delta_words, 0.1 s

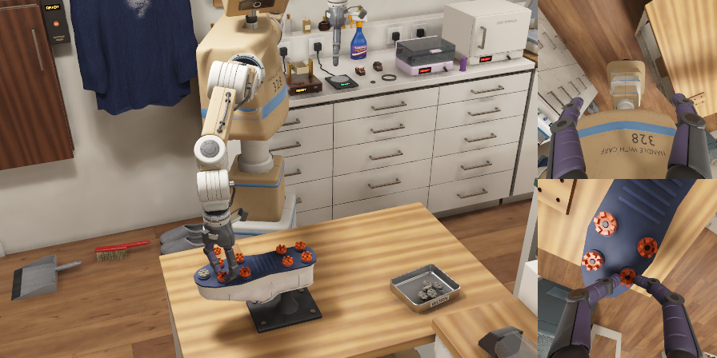R -146 892 1126, 0 100 0, 67 0 -74, 17, tips 0 -17 145, 0 17 145. L 186 611 1838, 0 100 0, -14 0 -99, 126, tips 0 75 146, 0 -74 147. Base. Camera 1880, -2 50 87, 100 4 0

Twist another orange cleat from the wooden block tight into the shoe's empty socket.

R right 1 down 2 away 1 cw 5 close 15t500531483i500458473 L right 0
